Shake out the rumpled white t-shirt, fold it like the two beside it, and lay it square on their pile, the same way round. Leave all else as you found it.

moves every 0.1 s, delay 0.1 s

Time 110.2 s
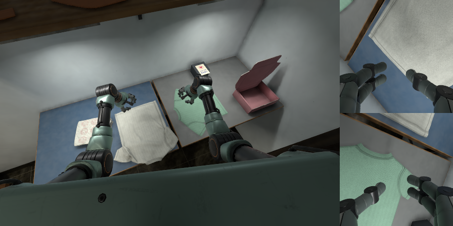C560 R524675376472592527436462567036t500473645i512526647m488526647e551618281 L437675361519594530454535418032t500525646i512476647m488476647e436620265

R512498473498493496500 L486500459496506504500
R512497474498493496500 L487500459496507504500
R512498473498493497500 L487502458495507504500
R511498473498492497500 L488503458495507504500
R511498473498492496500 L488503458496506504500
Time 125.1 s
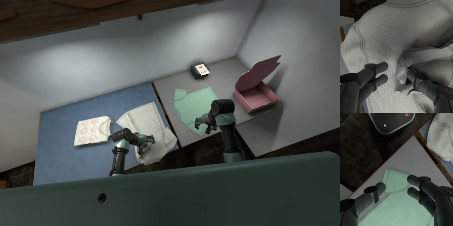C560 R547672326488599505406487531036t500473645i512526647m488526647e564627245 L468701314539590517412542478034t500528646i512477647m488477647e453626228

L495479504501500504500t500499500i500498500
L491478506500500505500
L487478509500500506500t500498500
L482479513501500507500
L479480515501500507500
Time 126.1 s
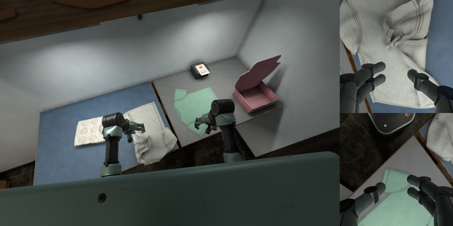C560 R547672326488599505406487531036t500473645i512526647m488526647e564627245 L449683326519596519405523479036t500527646i512474647m488474647e447627237

L469492519501499508500
L469494519501499508500
L470495519501500507500
L471496519501500507500
L472497519501500507500
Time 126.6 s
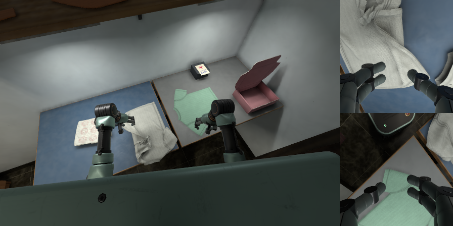C560 R547672326488599505406487531036t500473645i512526647m488526647e564627245 L433680337506598520403510479036t500527646i512474647m488474647e438626247

L475499517501500507500
L477500515501500506500
L479500514501500506500
L481500513501500505500
L485500511501500504500
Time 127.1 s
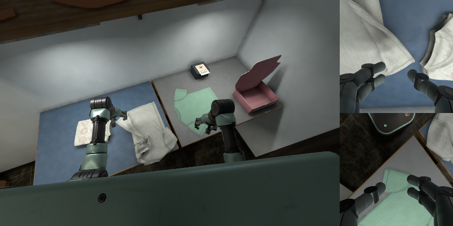C560 R547672326488599505406487531036t500473645i512526647m488526647e564627245 L420680345495598522402500479036t500527646i512474647m488474647e433624254

L488500508501500503500
L493500504
hold
hold
hold
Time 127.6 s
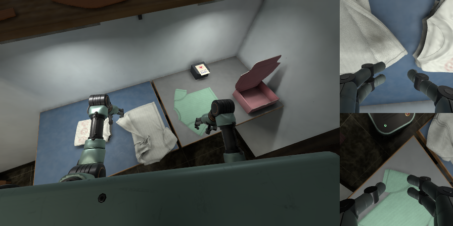C560 R547672326488599505406487531036t500473645i512526647m488526647e564627245 L416680349492597522402497479036t500527646i512474647m488474647e431623256

L500499500499496500500t500498500i500501500m500501500
L499498502499491499500t500492498i500506499m500506499
L498497503499488498500t500496500i500504500m500504500
L498496503498487498500t500493499i500505499m500506499
L498497503497485498500t500485495i500512496m500512496
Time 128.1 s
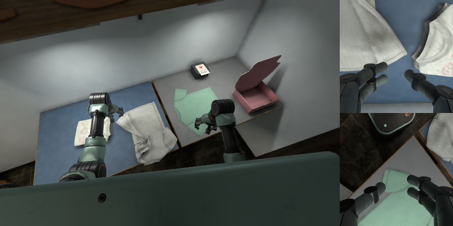C560 R547672326488599505406487531036t500473645i512526647m488526647e564627245 L415680350491598519407498464026t500521645i512478646m488479646e431622260

L498497504497483497500t500501500i500501500m500500501
L497496504498482497500m500496501
L497496504498482497500t500508503m500494502
L497496503497483497500
L497496504497483497500
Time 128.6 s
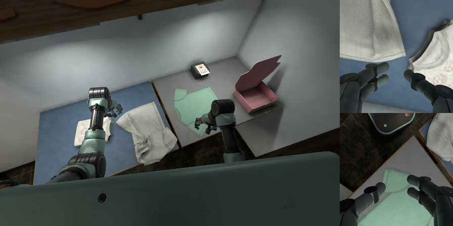C560 R547672326488599505406487531036t500473645i512526647m488526647e564627245 L414678352491599511422500437025t500522645i512480646m488479647e430619266

L497497503498484497500
L497497503498485497500
L497497503498487498500
L498497502499490498500
L500498500499494499500
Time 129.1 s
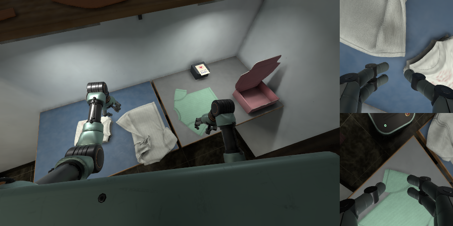C560 R547672326488599505406487531036t500473645i512526647m488526647e564627245 L412677354494600506440501420025t500522646i512480646m488479647e429616272

hold
hold
hold
R500501499 L500501499
R500507499e499508502 L500507499e500507501
R500515499e499517502 L500515499e500516501
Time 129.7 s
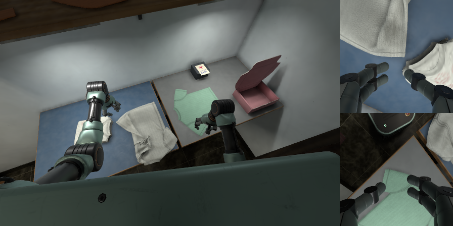C560 R547673326488599505406487531036t500473645i512526647m488526647e564628245 L412678354494600505442500419025t500522646i512480646m488479647e429616272

R500523499e499523501 L500523499e500522501
R500526500e499523501 L500526500e500522501
R500526499e499523501 L500526499e500522501
R500522499e499522501 L501522499e500522500
R500521499e499522501 L501521499e500522500
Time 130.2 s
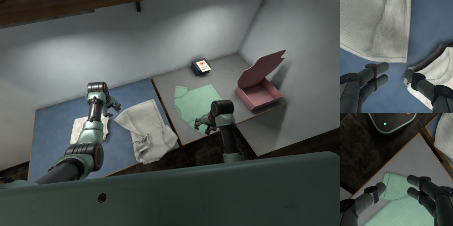C560 R547674326488599505406487531036t500473645i512526647m488526647e564628244 L412679354494600505442500419025t500522646i512480646m488479647e429616272

R501521499e499522501 L500521499e500522501
R501518499e500521501 L500518499e500521501
R500513499e500521502 L500513499e500521500
R500506499
L500500499
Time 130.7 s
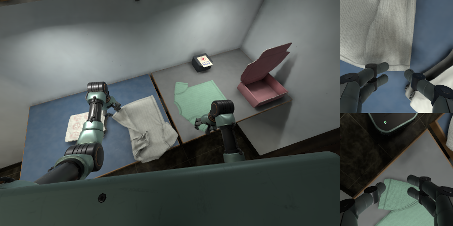C560 R547672326488599505406487531036t500473645i512526647m488526647e564627245 L412677354494600505441500419025t500522646i512480646m488479647e429616272

hold
hold
hold
L500501499
L500503499501500499500
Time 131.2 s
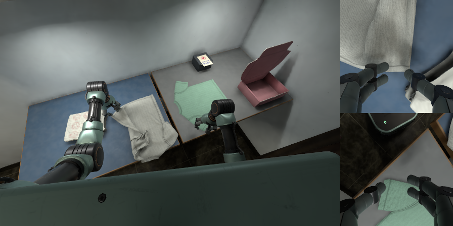C560 R547672326488599505406487531036t500473645i512526647m488526647e564627245 L412677354494600505442500419025t500522646i512480646m488479647e429615272

L500505499501500498500
L499506498
L499506499500500498500
L499507499500500498500
L499506499500500498500
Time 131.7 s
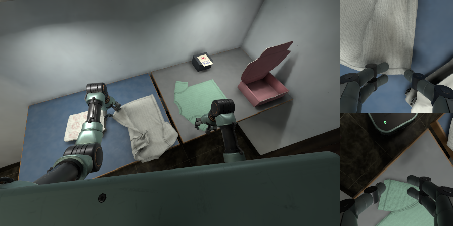C560 R547672326488599505406487531036t500473645i512526647m488526647e564627245 L412681354497600505442502419025t500522646i512480646m488479647e427615272

L499506498500500498500
L500505499501500498500
L500504499
hold
hold
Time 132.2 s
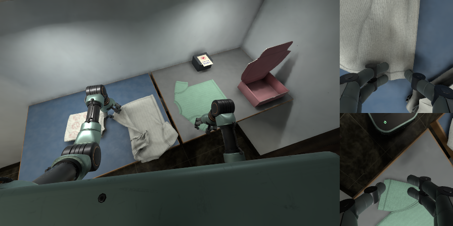C560 R547672326488599505406487531036t500473645i512526647m488526647e564627245 L412684354499600506442505419025t500522645i512480646m488479647e426615272

Lm500501500
Lt500494498i500503499m500505498
Lt500489496i500508498m500509497
Lt500486495i500510497m500511497
Lt500488495i500511497m500510497
Lt500489496i500510497m500510497
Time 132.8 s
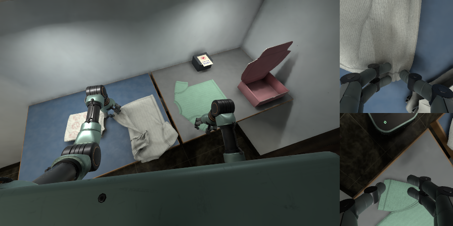C560 R547672326488599505406487531036t500473645i512526647m488526647e564627245 L412684354499600506442504419005t500510641i512487644m488488644e426615272

hold
Lt500496499i500504499m500505499
Lt500494499i500505499m500506499
hold
Lt500491496i500508497m500508497
Lt500489495i500510496m500509496
Lt500488494i500512495m500510496
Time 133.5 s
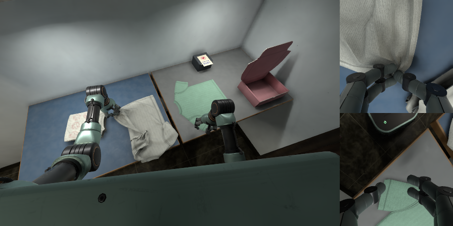C560 R547672326488599505406487531036t500473645i512526647m488526647e564627245 L412684354499600506442505419000t500502640i512493643m488496643e426615272

Lt500489494i500511496m500510496
L500500499t500488493i500511495m500511495
Lt500487493i500511495m500511495
Li500511495m500511495
hold
Lt500486491i500512494m500512494
hold
Lm500513494
L500500499500501500500
L499497500500502500500i500512494
L497495500500503500500
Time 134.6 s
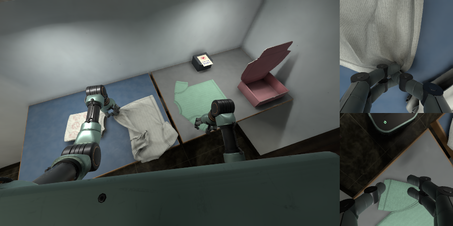C560 R547672326488599505406487531036t500473645i512526647m488526647e564627245 L412683354499600506441505419000t500500641i512498643m488499643e426615272

L496492502500505501500i500512494
L496491503500506501500i500512494
L496490504501507502500t500485491
L496491505501508502500
L496491507501511503500i500512494
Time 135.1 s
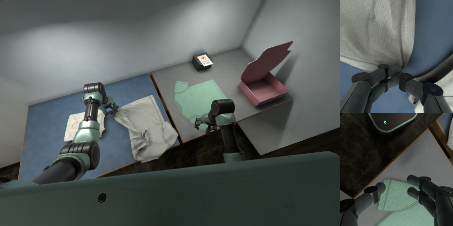C560 R547672326488599505406487531036t500473645i512526647m488526647e564627245 L410680355498600507433504426000t500500641i512499643m488499643e425614274

L496492509500513504500
L497494511500514504500
L497493512500514505500m500513493
L497494509500513505500i500513493
L499493508500511506500
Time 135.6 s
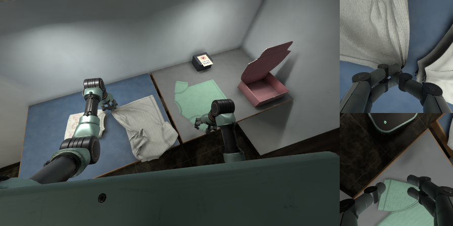C560 R547672326488599505406487531036t500473645i512526647m488526647e564627245 L408677361493599508418498443000t500499641i512499644m488499643e426611278

L502493506500509506500
L505493507501507505500
L508493506501506505500
L508494506501505505500
L509495504501504505500
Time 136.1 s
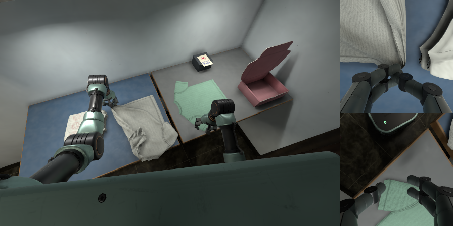C560 R547672326488599505406487531036t500473645i512526647m488526647e564627245 L409674365485598510411491455000t500499641i512499644m488499643e430610280

L508496503501502504500
L505497501
hold
hold
hold
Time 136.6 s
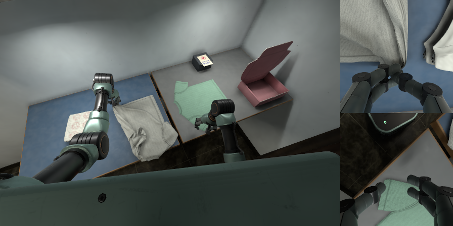C560 R547672326488599505406487531036t500473645i512526647m488526647e564627245 L412672366481597511410487458000t500499641i512499644m488499643e433610281

hold
L504500500501501502500
L508500501501502504500
L512500501502502505500
L513500502502502506500
L513502503502502507500
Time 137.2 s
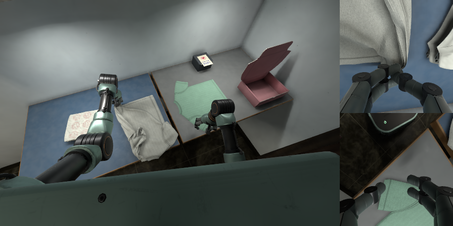C560 R547672326488599505406487531036t500473645i512526647m488526647e564627245 L416673367475596514410482460000t500499641i512499644m488499643e438611280

L514503504503501507500
L514504504503500507500
L514506504503500506500
L514507504503500506500
L512508503503500506500
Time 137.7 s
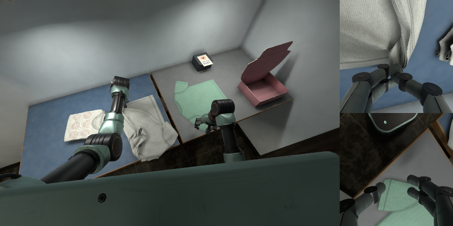C560 R547672326488599505406487531036t500473645i512526647m488526647e564627245 L422676370464591518412473460000t500499641i512499644m488499643e446611281

L511508503503500505500
L508508502503500504500
L507508502502500503500
L505507501502501503500t500485491
L503503501
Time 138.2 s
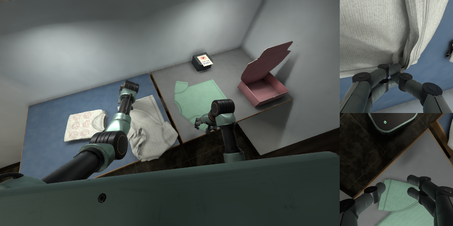C560 R547672326488599505406487531036t500473645i512526647m488526647e564627245 L426680372457588522414468459000t500499641i512499643m488499643e450609282

hold
Lm500513493
Lt500485490
hold
hold
L499499499
hold
hold
L499499499
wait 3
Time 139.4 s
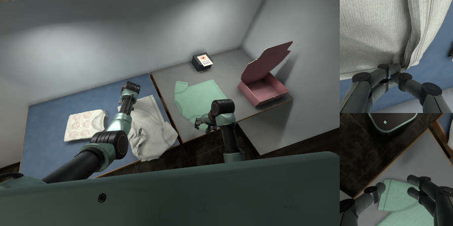C560 R547672326488599505406487531036t500473645i512526647m488526647e564627245 L426681372457587523414468459000t500499641i512499644m488499643e450609282

L502499499501500499500
L503500500501500498500
L505500501501500497500
L505500502501500496500
L506500502502500495500
L505500502502501496500
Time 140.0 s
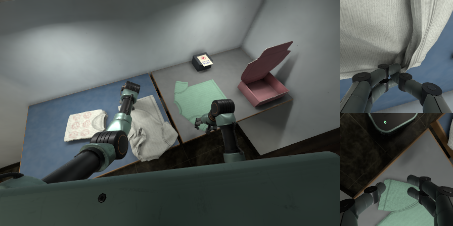C560 R547672326488599505406487531036t500473645i512526647m488526647e564627245 L429681373461589524413473459000t500499641i512499644m488499643e450609282

L505500501501501497500
L504500501501501497500
Lt500492494i500507496m500507496
Lt500505501i500496501m500496501
Lt500514504i500489503m500489503
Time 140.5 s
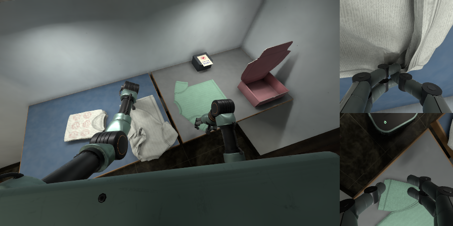C560 R547672326488599505406487531036t500473645i512526647m488526647e564627245 L431682374466590526411478459000t500500641i512499644m488499643e449610281

Lt500515505i500488503m500488503
Lt500513504i500490502
Lt500505502i500495501
Li500496501
Lt500504500i500493501m500496500
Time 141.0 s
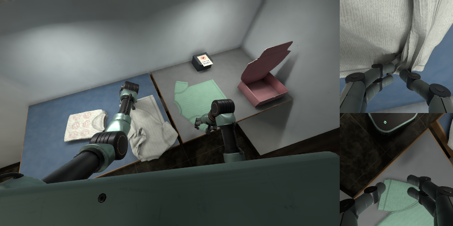C560 R547672326488599505406487531036t500473645i512526647m488526647e564627245 L431682374466590526411478459009t500514646i512488646m488487646e449610281

L501499500i500492501m500496500
L503498501i500491501
L506498502t500504500i500489501m500495500
L509498502t500504500i500489501m500495500
L512498503501500497500t500504500i500491501
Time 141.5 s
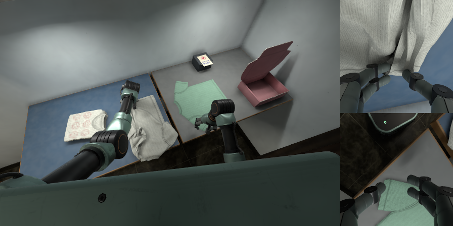C560 R547672326488599505406487531036t500473645i512526647m488526647e564627245 L433681375466590526411478459023t500520645i512479646m488481646e450609283

L513497504503501494500
L508498503503501495500
L503499500i500498501
L500499499500500499500t500497499i500502499m500502499
Lt500493498i500507498m500505499
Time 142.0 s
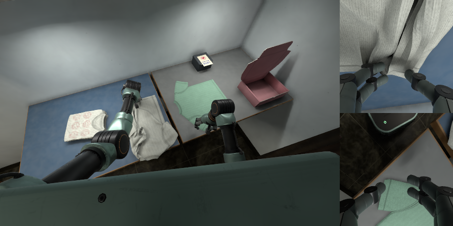C560 R547672326488599505406487531036t500473645i512526647m488526647e564627245 L437681377472591529410485460028t500522645i512474647m488479646e451609282

Lt500489496i500510497m500508497
Lt500490497i500509498m500508498
Lt500496499i500505499m500504499
L499495498t500500501i500501501m500501501
L500488497500500499500t500506502i500497501m500495501
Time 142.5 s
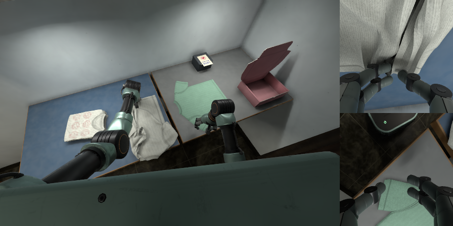C560 R547672326488599505406487531036t500473645i512526647m488526647e564627245 L437681377472591529410485460009t500511642i512484644m488487644e451609282

L499482495499500498500t500511503i500494502m500491502
L497477491499500498500t500511503m500491502
L493476485499500498500i500496501
L490475480498501497500
L488477475498501497500
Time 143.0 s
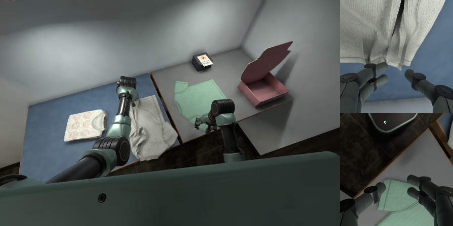C560 R547672326488599505406487531036t500473645i512526647m488526647e564627245 L435671372475593528409487460028t500523646i512478646m488478647e451613277

L486479472498500497500
L485481468498500496500
L483483465498500496500
L483486462498500496500
L484488462498500497500
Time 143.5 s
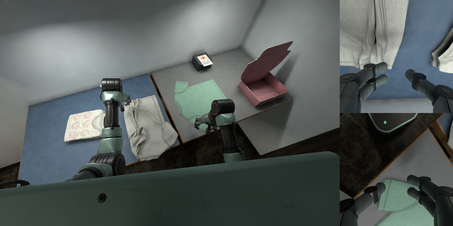C560 R547672326488599505406487531036t500473645i512526647m488526647e564627245 L427660354482595525408493461029t500524646i512477646m488478647e445621262

L485489461498500497500
L487492461497500496500
L489494462497500496500
L490496464498500497500
L492497467498500497500
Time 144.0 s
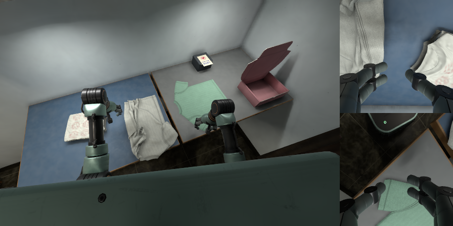C560 R547672326488599505406487531036t500473645i512526647m488526647e564627245 L421657335488597522408497462029t500524646i512477646m488478647e436626247

L494498470498500497500
L496499474
L497500478499500498500
L498499485
hold
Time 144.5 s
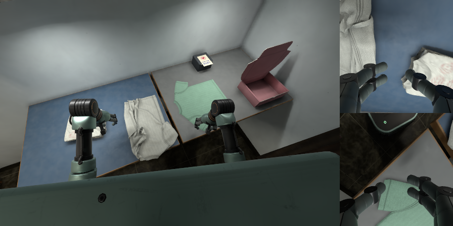C560 R547672326488599505406487531036t500473645i512526647m488526647e564627245 L419656323492598520408500462029t500524646i512477646m488478647e427626237

hold
L501500499
hold
R499498499t500502500i500498500m500498500 L500500502500499499500t500499500i500501500m500501500
R497496498500499500500t500505499i500495499m500496499 L500502507500497499500
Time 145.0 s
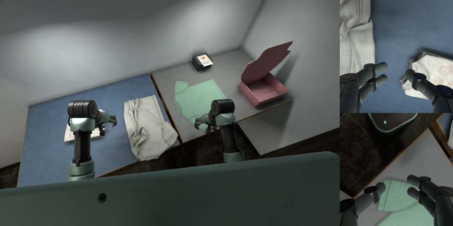C560 R547672326488599505406487531035t500474645i512525647m488526647e564627245 L419657323492598519408500461029t500523646i512477646m488478647e427626237

R495495498500498501500t500500501i500499500m500499500 L501505512500495498500
R494494498500498502500i500501500 L505506516501494496500
R494493498501498502500 L510506518501493495500
R493492497501498502500t500499500 L513507519501492495500
R492492496500498502500m500501500 L516507521501491494500
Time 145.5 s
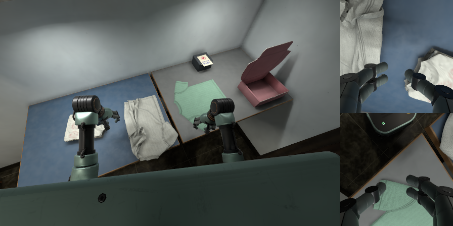C560 R544670325486599505405485528033t500474646i512524647m488524646e562627245 L422660330496598519412506452027t500523646i512478646m488478647e429626242

R492491497500497502500 L518507522501491493500
R491491497500497502500 L520506524500492493500
R491491497501497502500 L523506524500492493500
R490491497501497502500 L525504525500492492500
R491490496500497503500 L526504523500492492500
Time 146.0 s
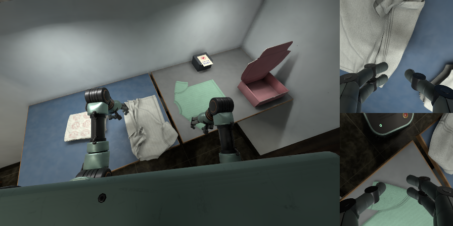C560 R539665324482598505404481522034t500474646i512525647m488525646e557627244 L433664344506598519423517438027t500523646i512478646m488478647e438624255

R491490496500497503500 L527502523500492493500
R491491497500497502500 L529501522500493493500
R491491497500498502500 L529500521500494493500
R491491497501498502500 L530499520499494493500
R492492497501498502500 L528498517499495494500
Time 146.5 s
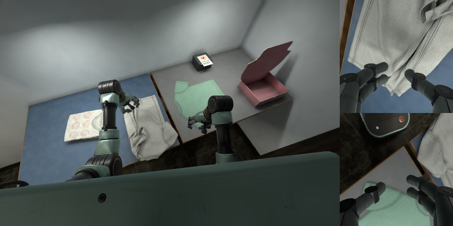C560 R534661322478597504404477518034t500474646i512525647m488525646e553627244 L448665356516597519434525429027t500523646i512478646m488478647e446620266

R492493497500498502500 L527497514500496495500
R494493498500498502500 L524497512500496496500
R494494498500498502500 L522497511499497496500
R496496498 L516497507499498497500
L508498503
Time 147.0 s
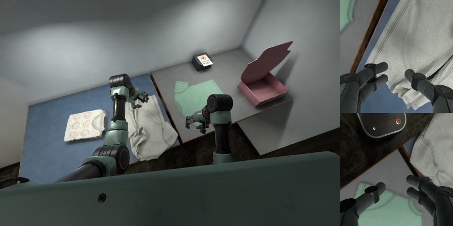C560 R531658322474597504404474515034t500474646i512525647m488525646e550627244 L460664362522596519440529425027t500523646i512478646m488478647e451616272

hold
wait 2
R500499499
B500502499
B499508495
B499517489
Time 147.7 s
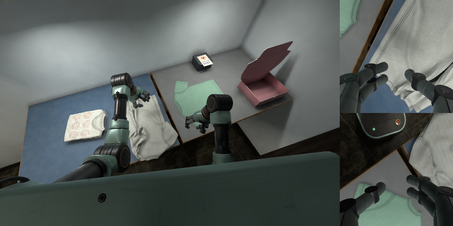C560 R530658322474597504405474515034t500474646i512525647m488525646e549627244 L460664363522596519441529425027t500523646i512478646m488478647e451616272

B498527483
B497536479
B497545473
B497552468
B497557465
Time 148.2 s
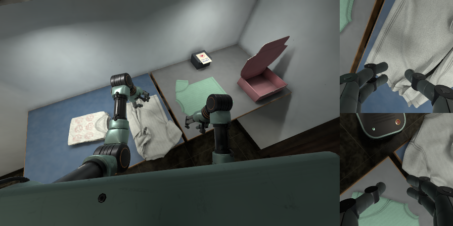C560 R530658322474597504405474515034t500474646i512525647m488525646e547627243 L460664363522596519441529425027t500523646i512478646m488478647e449616272

B496563462
B496568459
B496570457
B496573455
B496574455
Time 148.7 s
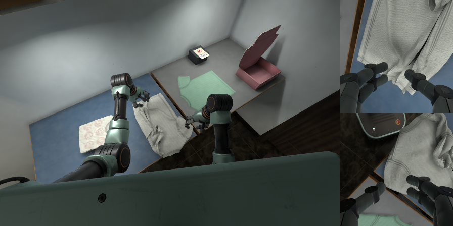C560 R530658322474597504405474515034t500474646i512525647m488525646e546627243 L460664363522596519441529425027t500523646i512478646m488478647e448616273

B496572456
B497571457
B497568458
B497564461
B496558465
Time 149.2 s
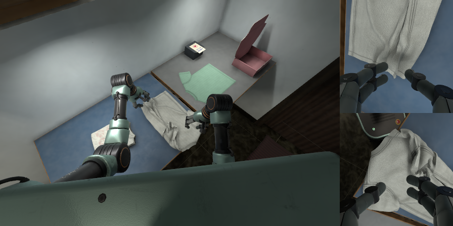C560 R531658322475597504404474515034t500474646i512525647m488525646e548627243 L461664363522596519441529425027t500523646i512478646m488478647e450616273

B496552468
B497544472
B498536478
B498528483
B498518489
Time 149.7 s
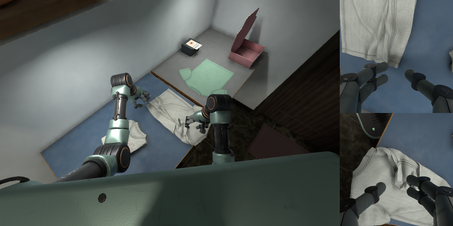C560 R531658322475597504404474515034t500474646i512525647m488525646e550627244 L461664363522596519441529425027t500523646i512478646m488478647e451616273

B499509494
hold
hold
hold
hold
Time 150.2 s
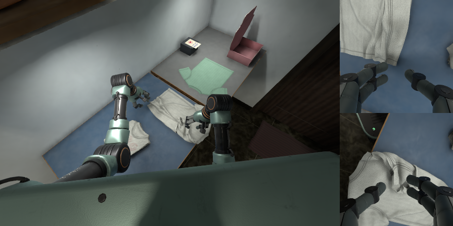C560 R530658322475597504404474515034t500474646i512525647m488525646e550627244 L460664363522596519441529425027t500523646i512478646m488478647e451616272

hold
hold
hold
hold
R500502500t500502500i500499500 L502500501t500499500i500501500
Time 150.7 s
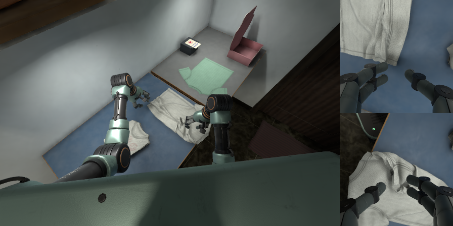C560 R531658322475597504404474515034t500474646i512525647m488525646e550627244 L461664363522596519441529425027t500523646i512478646m488478647e452616272

R500505500t500506498i500496499m500496499 L503502503499500500500t500492498i500505499m500505499
R500508500499500500500t500502500i500498500m500498500 L505503505t500497500i500503500m500504500
R500510501t500505498i500496499m500496499 L506504506499501500500t500493498i500505499m500506499
R500511502t500498501i500501501m500500501 L507505507499501499500t500486494i500511496m500512496
R500513501499501500500 L507507508498500499500t500502500i500500501m500499500
